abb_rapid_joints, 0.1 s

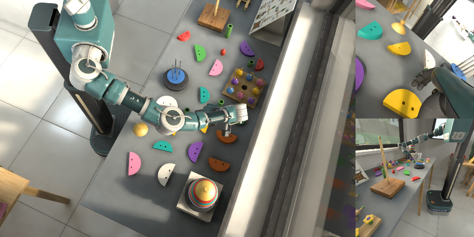R joints 68 22 -85 43 106 -106 -139, 534 -155 832, -9 3 -100, -94 33 9, 65, tips 15 7 125, 24 87 126, 7 87 125, -10 40 67, -21 39 60. Torso joints 732. Base. Camera 384 -652 2061, 1 38 -93, 100 6 4
MoveAbsJ [68.3,22.1,-85.1,43.5,105.5,-105.6,-138.8], vmax, fine, tool0;
g_MoveTo 64.9;
Set_thumb [15.1,6.9,124.7];
Set_index [23.8,86.7,125.6];
Set_middle [6.6,86.9,125.2];
Set_ring [-10.0,39.8,66.6];
Set_little [-20.8,38.7,59.8];
Set_torso [732.0];
Set_base [0.0,0.0,0.0];

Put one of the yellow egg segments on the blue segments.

MoveAbsJ [67.9,21.7,-85.1,42.6,105.1,-105.3,-139.4], vmax, fine, tool0;
Set_index [23.8,86.9,125.6];
Set_ring [-10.0,39.9,66.7];
Set_little [-20.5,38.8,59.8];
Set_base [0.0,0.1,0.0];
